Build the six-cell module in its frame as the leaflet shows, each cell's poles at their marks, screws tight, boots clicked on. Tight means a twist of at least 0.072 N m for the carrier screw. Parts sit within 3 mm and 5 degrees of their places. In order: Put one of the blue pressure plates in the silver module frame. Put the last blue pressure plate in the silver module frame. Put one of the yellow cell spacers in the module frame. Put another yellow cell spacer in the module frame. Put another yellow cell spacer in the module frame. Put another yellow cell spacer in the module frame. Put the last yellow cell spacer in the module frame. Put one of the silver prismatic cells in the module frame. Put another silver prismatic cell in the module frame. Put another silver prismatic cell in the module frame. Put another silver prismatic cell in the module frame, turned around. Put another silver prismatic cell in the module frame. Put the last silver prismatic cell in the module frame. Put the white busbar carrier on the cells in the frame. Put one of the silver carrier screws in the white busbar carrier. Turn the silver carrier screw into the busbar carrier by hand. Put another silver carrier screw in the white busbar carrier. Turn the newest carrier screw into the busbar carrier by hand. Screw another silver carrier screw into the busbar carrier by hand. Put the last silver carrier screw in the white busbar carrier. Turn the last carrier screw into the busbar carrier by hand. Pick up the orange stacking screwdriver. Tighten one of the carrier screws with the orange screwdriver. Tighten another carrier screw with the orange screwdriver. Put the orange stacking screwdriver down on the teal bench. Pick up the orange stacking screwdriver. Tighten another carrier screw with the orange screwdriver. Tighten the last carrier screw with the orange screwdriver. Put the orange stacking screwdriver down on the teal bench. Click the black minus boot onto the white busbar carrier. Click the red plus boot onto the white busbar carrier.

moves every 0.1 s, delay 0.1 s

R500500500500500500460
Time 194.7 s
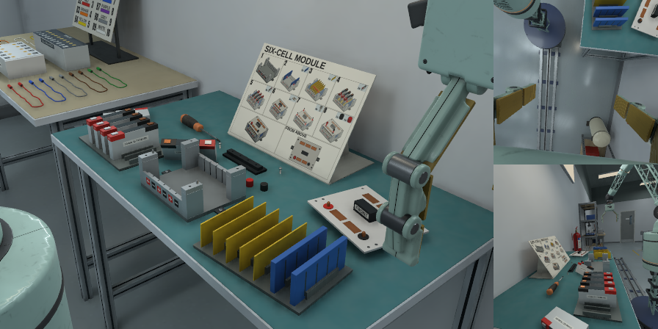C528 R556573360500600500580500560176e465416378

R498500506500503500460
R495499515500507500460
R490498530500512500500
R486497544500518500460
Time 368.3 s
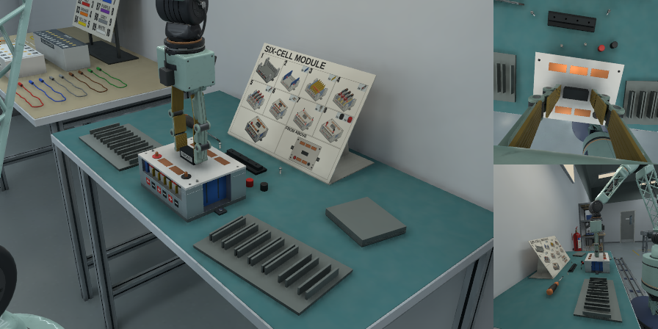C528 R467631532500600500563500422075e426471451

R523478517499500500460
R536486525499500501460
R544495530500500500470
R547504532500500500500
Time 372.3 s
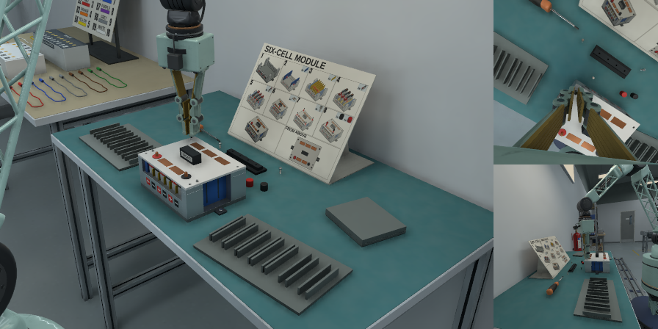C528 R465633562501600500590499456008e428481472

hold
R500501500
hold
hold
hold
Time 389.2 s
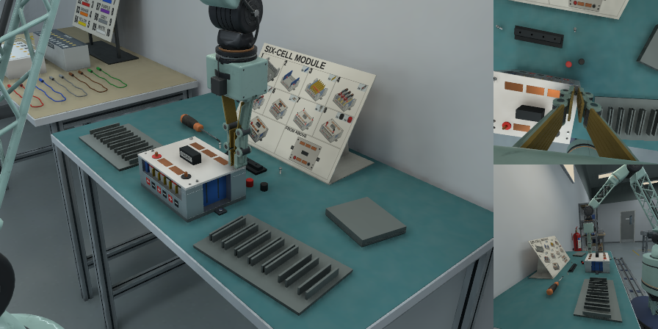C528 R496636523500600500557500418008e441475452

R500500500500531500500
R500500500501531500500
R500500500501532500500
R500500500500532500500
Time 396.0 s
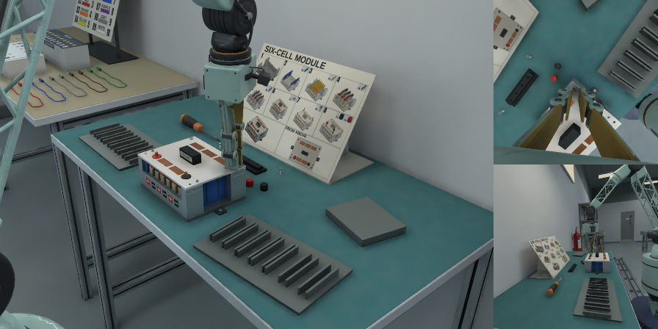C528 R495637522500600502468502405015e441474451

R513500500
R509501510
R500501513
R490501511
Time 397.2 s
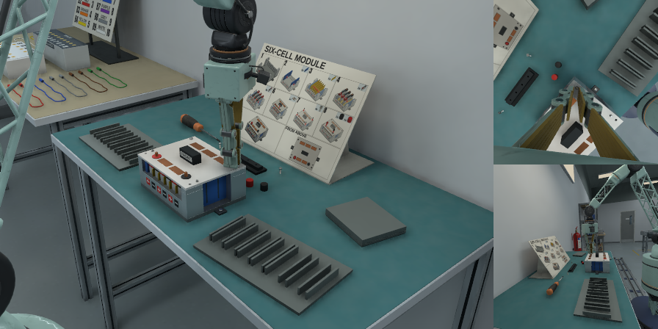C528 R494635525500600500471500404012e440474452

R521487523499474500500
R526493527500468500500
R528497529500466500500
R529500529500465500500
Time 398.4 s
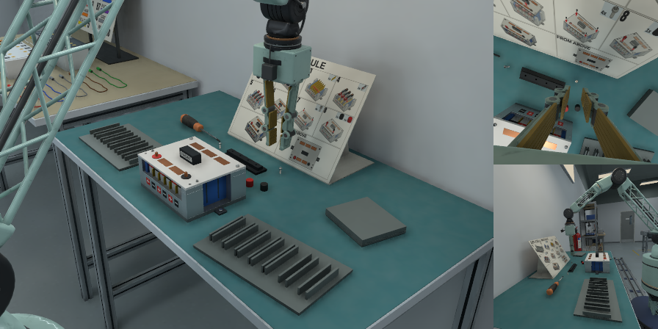C528 R522643554498600499580500440030e462497477

R500524500
R499511499501500498500
R500504500
hold
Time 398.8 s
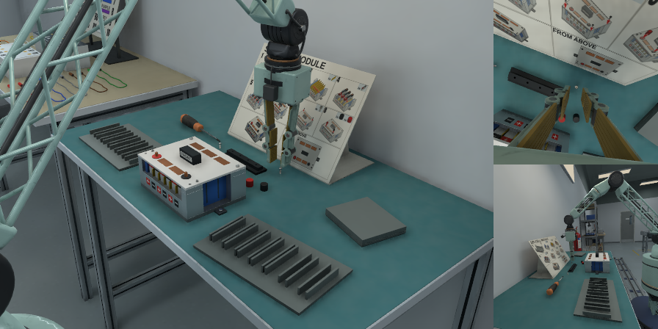C528 R523651554500600500581500441030e463499478

hold
R500506499
R500512498
R500516499
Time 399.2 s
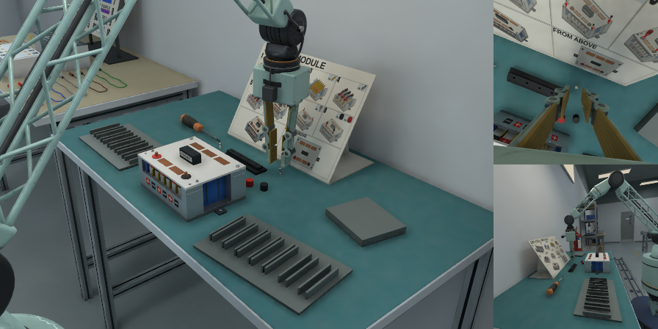C528 R523653554500600500581500441030e463499479

R499513499
R500507500
R500502500
hold
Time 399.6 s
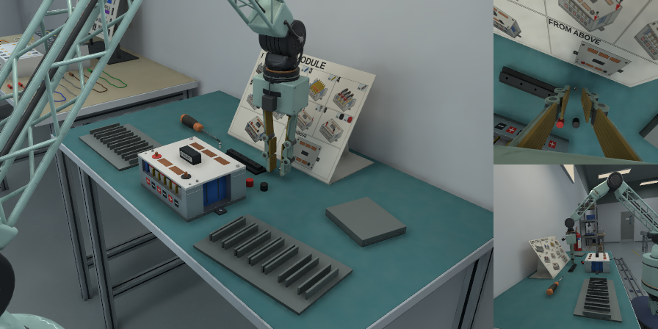C528 R522657554500600500581500441030e464501480

R500500500500500500470
hold
hold
hold
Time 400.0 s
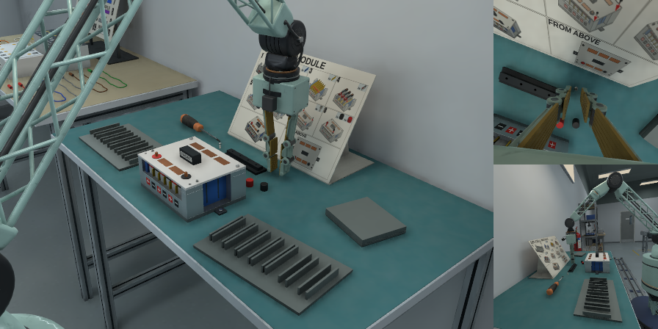C528 R522657554500600500581500441012e464501480

hold
hold
R500494500
R500485500
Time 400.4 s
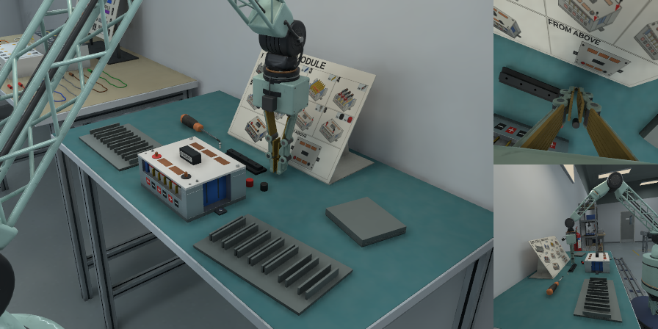C528 R522657554500600500581500441008e464501480

R500471500
R500459500
R499452499
R498452498
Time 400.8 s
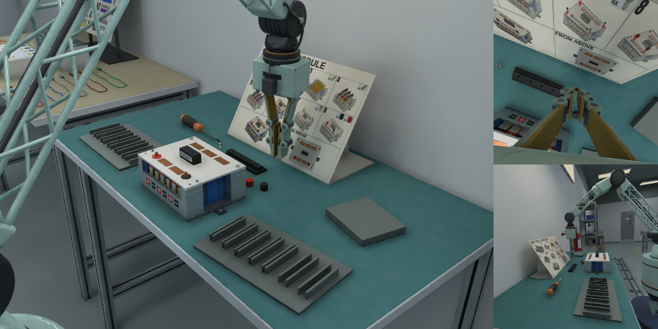C528 R522640554501600501581500441008e460494474

R493461493499497501500
R484471483499492501500
R474483473499487501500
R467492465499484500500
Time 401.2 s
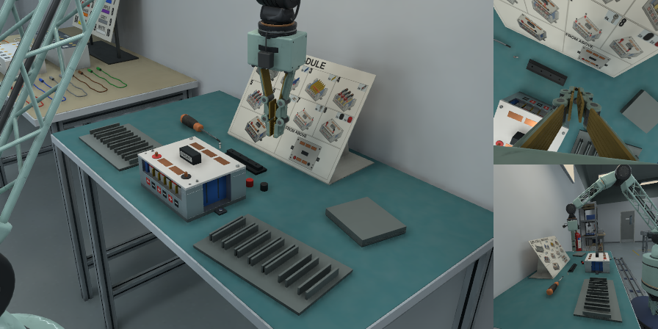C528 R516628547501600501587500450008e452485465

R464498462499482501500
R463500461499482501500
R463500461498482502500
R463499461498482502500
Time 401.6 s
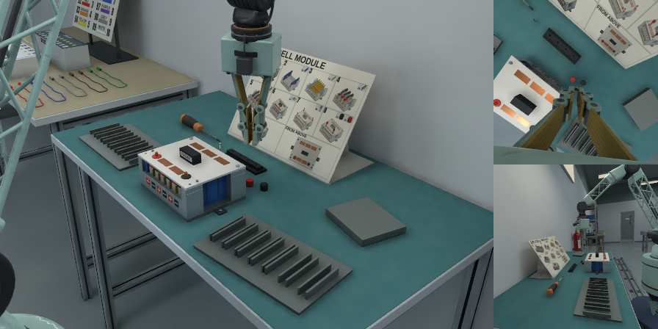C528 R501627531501600502597499475008e441475452

R463499461498481501500
R463500461498481501500
R463500461498482501500
R464500461498482502500
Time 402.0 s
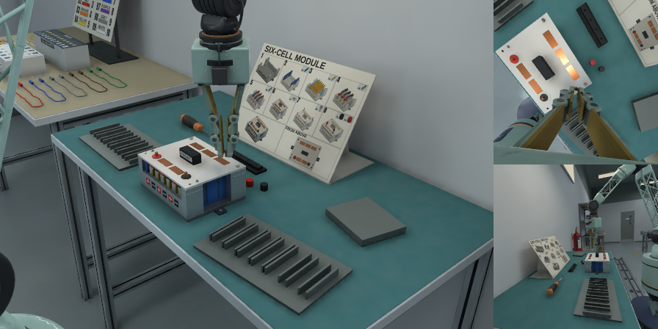C528 R485627514502600502600498502008e430467440

R465502462498483502500
R468507466498484502500
R475513474498488501500
R485516485498493501500
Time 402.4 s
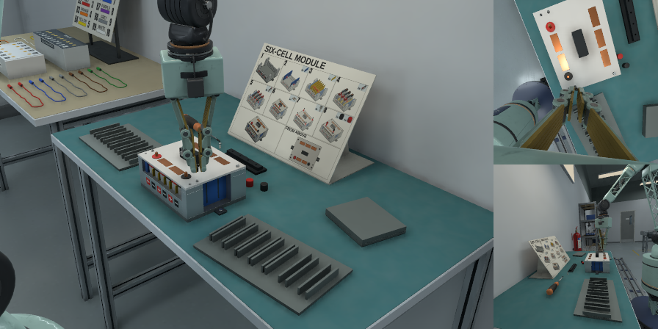C528 R472630500501600502597498525008e422463430

R494513494
R499507499
hold
hold
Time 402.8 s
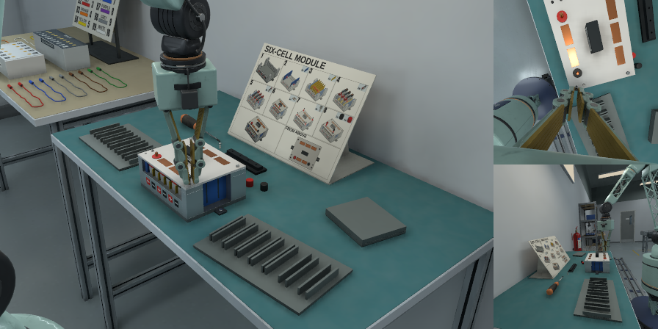C528 R470634499500600500596500527008e423464432

R500500500500499500500
hold
R500500500500500500500
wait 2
R500501500
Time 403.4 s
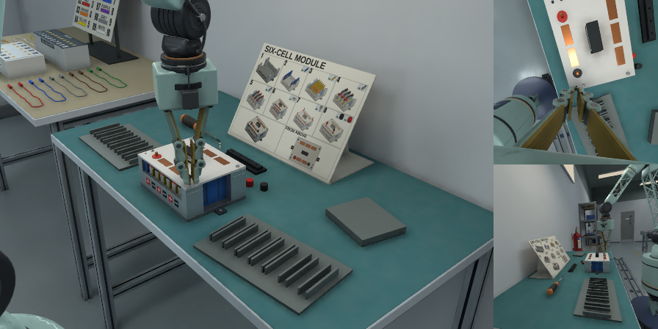C528 R470633499500600500596500528008e423464432

R500504500
R500505500
R500505500
R499504500
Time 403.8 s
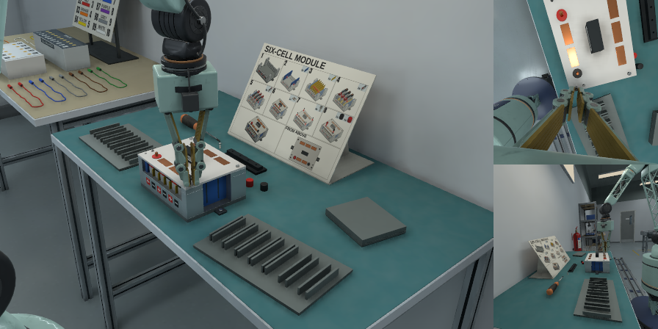C528 R470635499500600500596500528008e424464433

R500504500
R500504500
R500503500
R500503500
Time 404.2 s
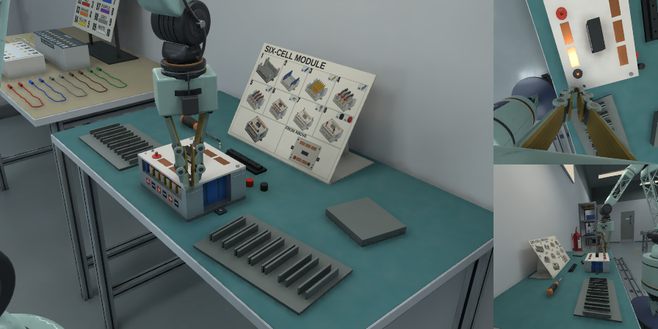C528 R470637499500600500596500528008e425464434

R500500500
hold
hold
hold
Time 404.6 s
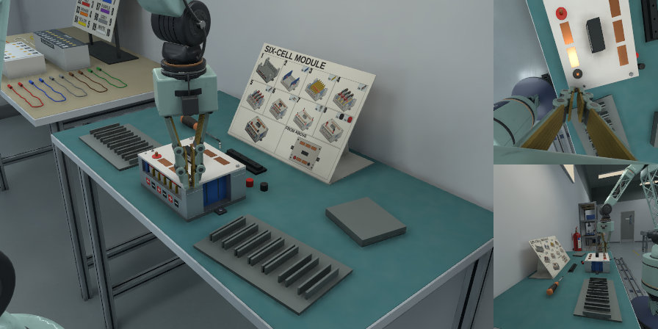C528 R470637499500600500596500528008e425465434

hold
hold
R499500500500516500500
R497500499500533500500
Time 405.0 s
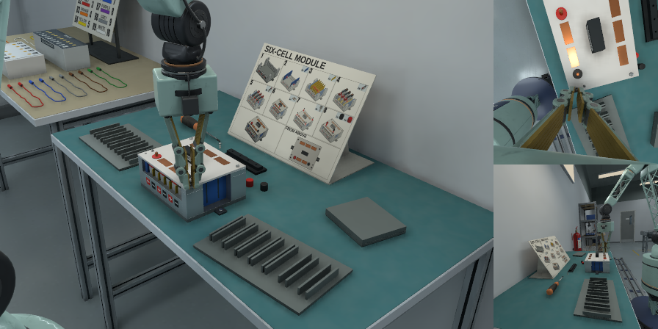C528 R470637499500600500598500519008e425464434

R496500500500539500500
R496500500500539501500
R496500501501539501500
R496500501501539501500
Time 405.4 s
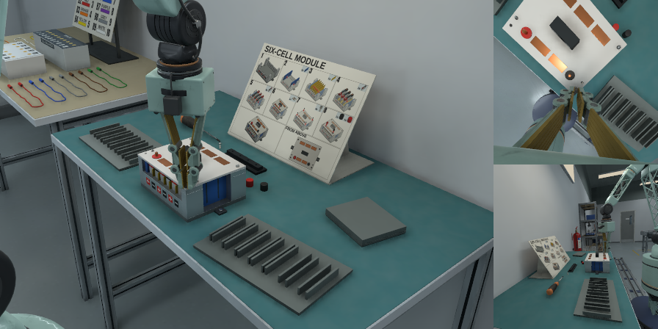C528 R468637499501600500592499462008e424464434

R497500502500539501500
R497500502500537501515
R498500502500523501503
R499500500501508501500
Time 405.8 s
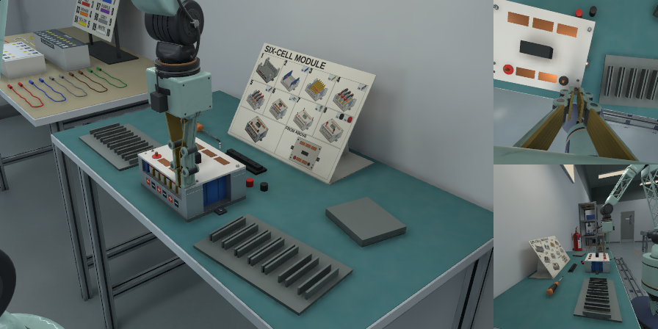C528 R467637500501600499563499423010e423464434

R499502500
R499502498
R502502496500500500500
R506500493
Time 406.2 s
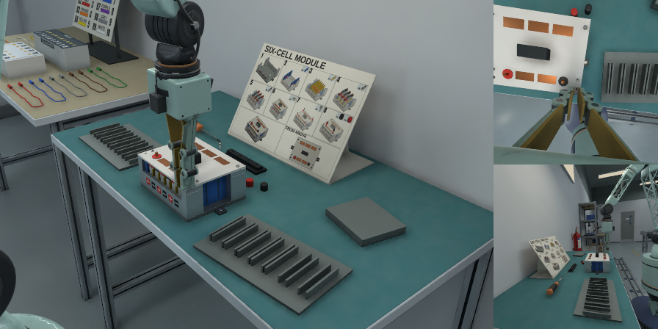C528 R467637499500600500563500422012e424464434

R510500498
R514501503
R517501507
R516500508
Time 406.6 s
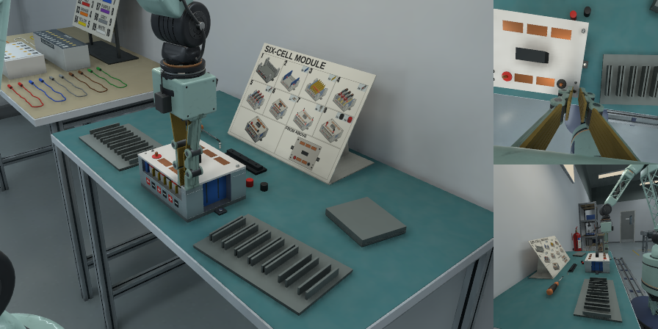C528 R470637501499600501563501422016e426465435

R507500511
R496501512499500498506
R489500506
R486500497
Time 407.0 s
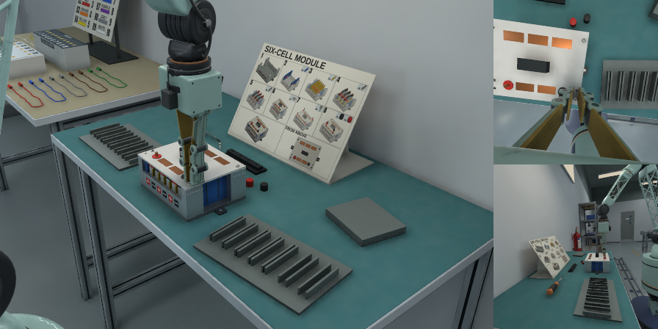C528 R471637504502600499563498422014e426466438

R485501488
R488501485
R491501487
hold
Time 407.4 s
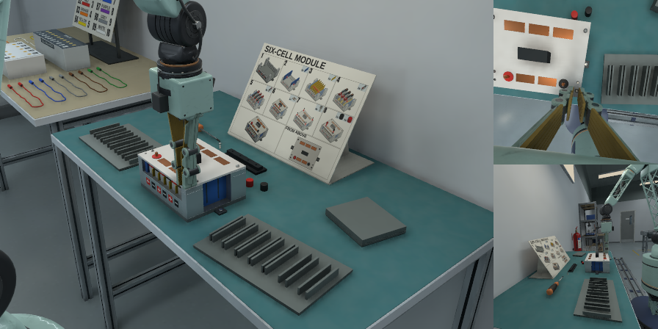C528 R467637500500600500563500422011e424464434

hold
hold
R503500496
R506500494
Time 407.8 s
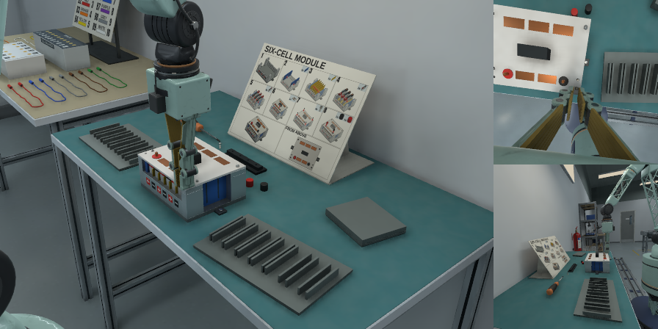C528 R467637499500600500563500422012e424464434

R510500498
R514501503
R517500507
R516500509
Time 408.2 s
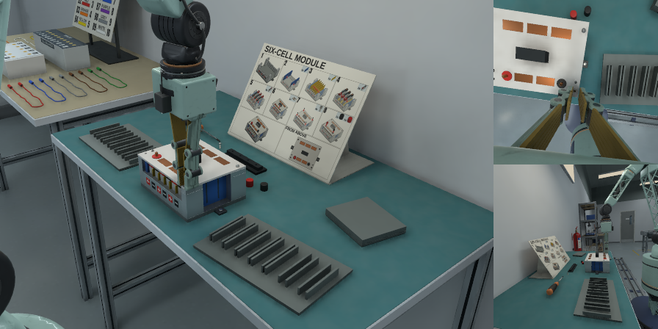C528 R470637501499600501563501423016e426465435

R507501512499501498505
R498501514
R489500506
R486500497
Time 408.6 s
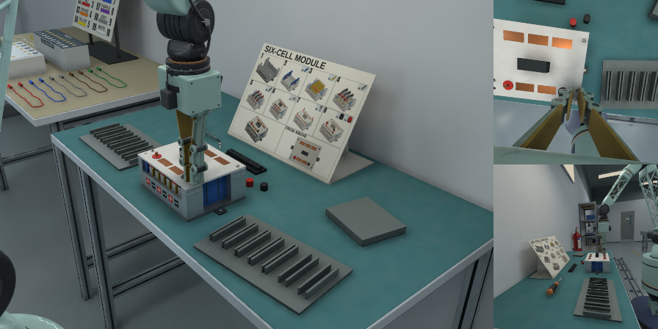C528 R471637504502600499563498422014e426466438

R483501492
R485501492
R493501488
R504501488
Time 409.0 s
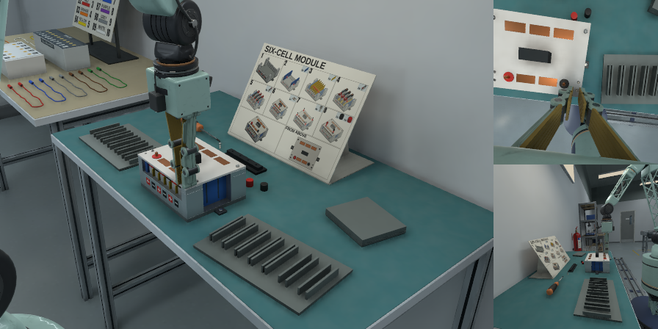C528 R467637500502600500563499422012e423464434

R512501495
R514500503
R516501507
R515500508
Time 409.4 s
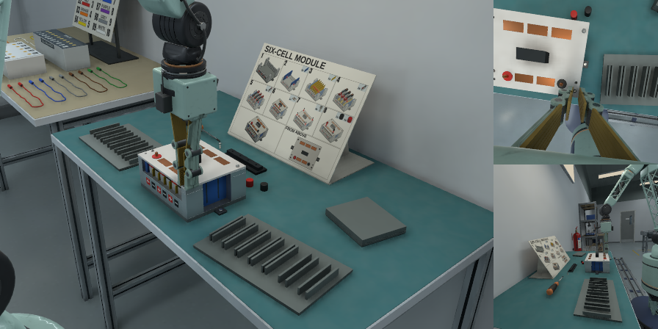C528 R470637501498600500563501423015e426465436

R506500511
R497501513
R489501506
R486501498
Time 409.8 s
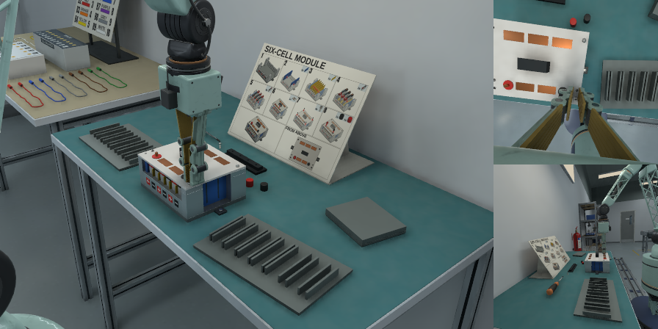C528 R471637504502600498563497422014e426466438

R483501492
R485501492
R494501489
R504501488
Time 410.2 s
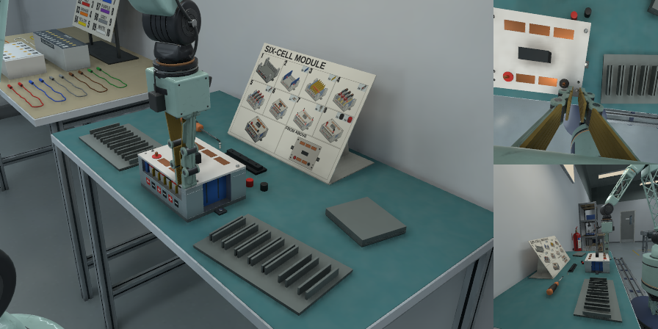C528 R467637500502600500563499422012e423464435

R511500494
R514501503
R516501507
R515501508
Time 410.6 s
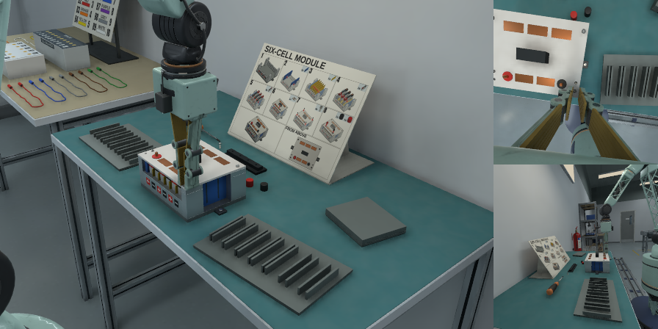C528 R470637501498600501563501422015e426465436

R506501511
R496501512
R489501507
R485500498
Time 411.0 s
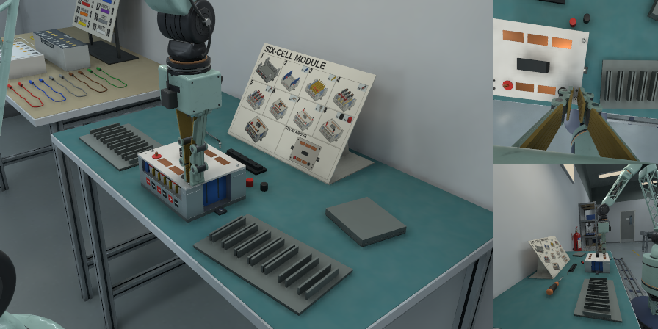C528 R471637504502600498563498422014e426466438

R483501492
R485501492
R493501488
R504501488
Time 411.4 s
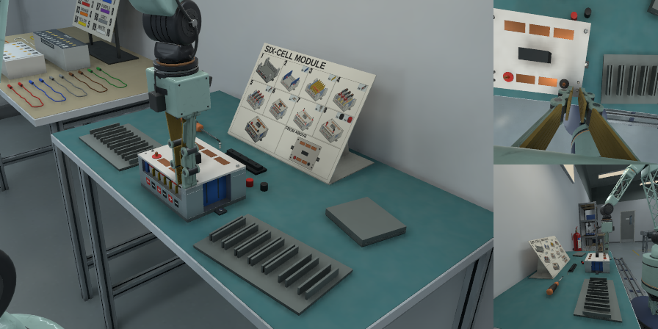C528 R467637500502600500563499422012e423464435

R511501494
R514500503
R516500507
R515501508
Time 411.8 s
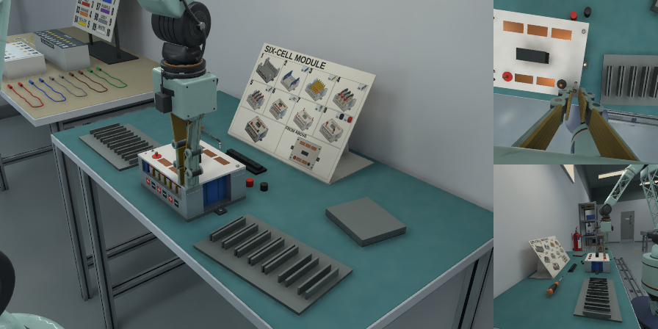C528 R470637501498600501563502423014e426465436

R506501511
R495501512
R490502506500500498514
R486500498
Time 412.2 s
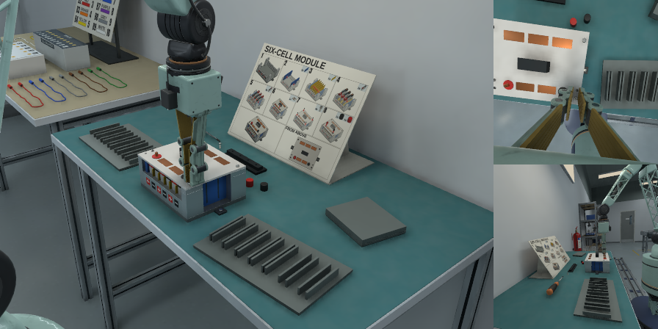C528 R471637504501600499563499422017e426466438

R483501492501500501494
R487501489
R496502486
R506502484
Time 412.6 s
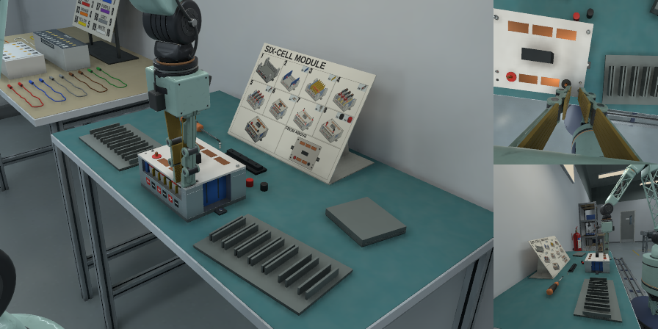C528 R467637500501600500563500422013e423464434

R511501494
R513501502
R516501507
R516500508
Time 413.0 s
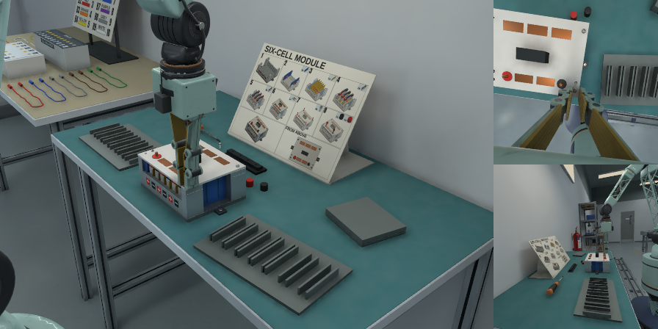C528 R470637501499600501563501423015e426465436

R507500511
R496501513499500498506
R490501507500500499500
R486500497
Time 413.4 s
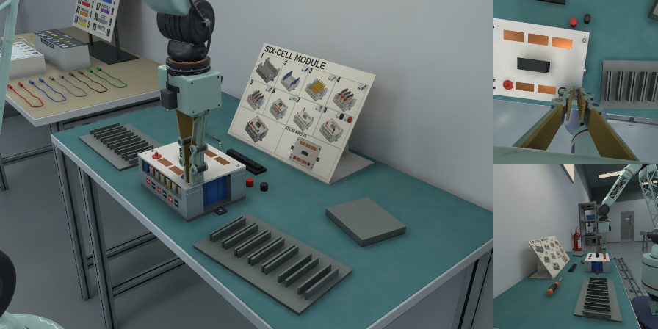C528 R471637504502600499563498423014e426466438

R486500488
R488501485
R492501489
hold
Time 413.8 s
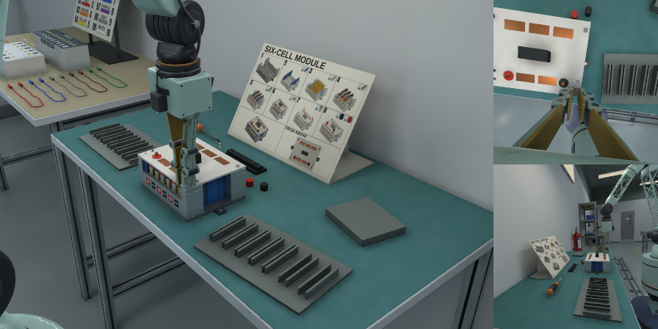C528 R467637500500600501563500422011e423464434

hold
hold
R501490504
R502481510500500500519
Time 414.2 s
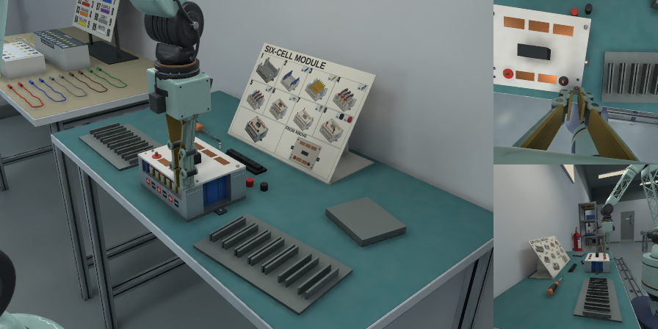C528 R467636500500600500563500422011e423464434

R503476526
R505481542
R507489553499500500500
R508495556
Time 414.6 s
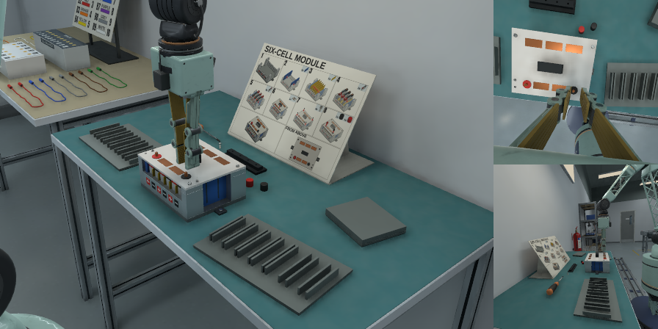C528 R469628515500600500563499422030e423466439

R508499558
R508500558
R508501558
R508501558
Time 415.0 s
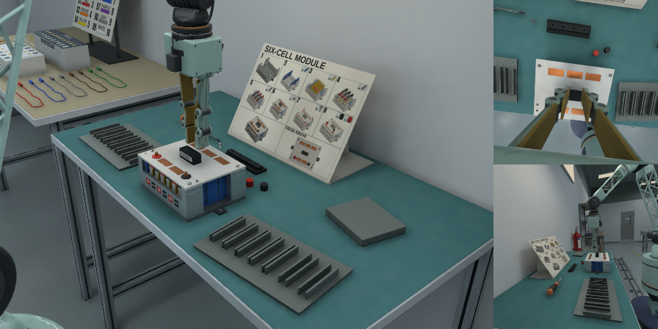C528 R472627539500600498563498422030e428473456

R508501558
R508501558
R507501558
R508501557
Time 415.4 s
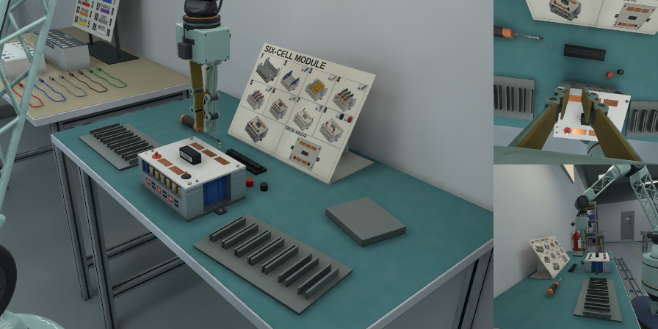C528 R475627563500600498563498422030e433483473

R508503557
R508508557
R507519551
R506530542
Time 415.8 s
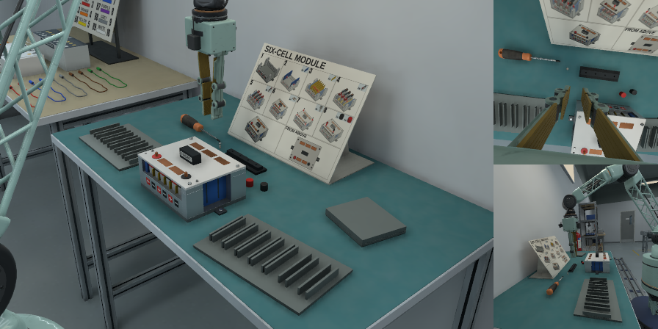C528 R478630586500600497563498422030e437495489

R504541527
R502546513
R501539504
R500527501
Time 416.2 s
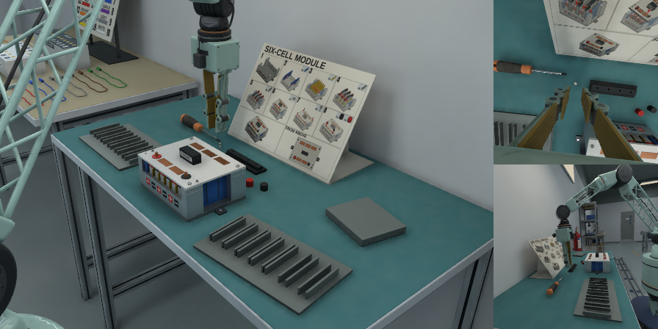C528 R479648593500600498563499422030e440505499

R499513500
hold
R500500500
hold
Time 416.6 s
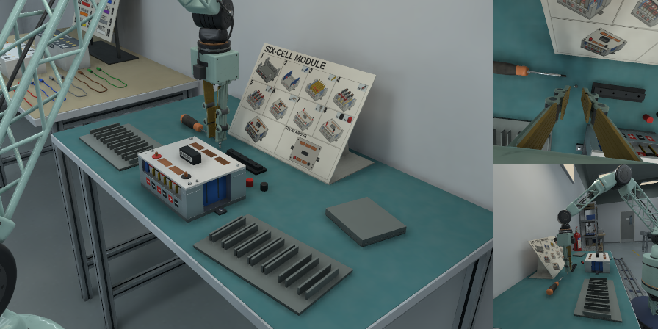C528 R479651593500600500563500422030e440505500

R500502500
R500507500
R500513500
R500515500
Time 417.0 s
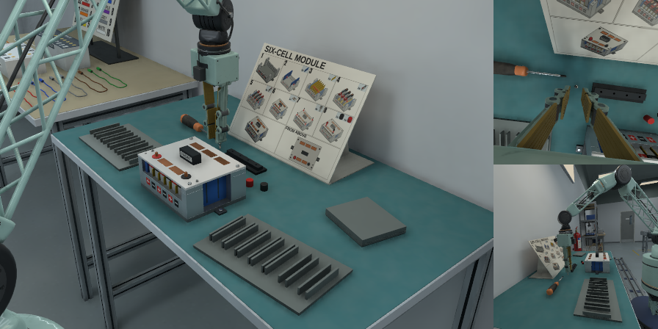C528 R479654593500600500563500422030e441507501

R500512500500500500470
R500507500
hold
hold
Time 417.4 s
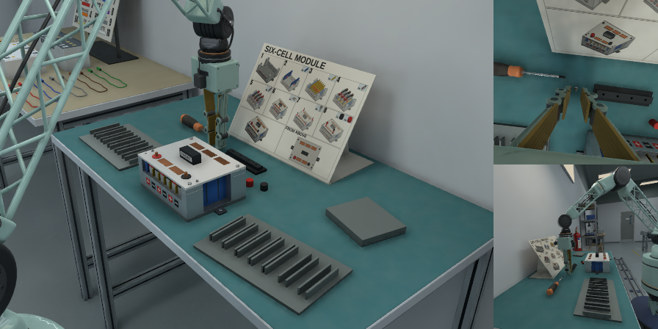C528 R479657593500600500563500422013e441508502

hold
hold
R500498501
R500490501
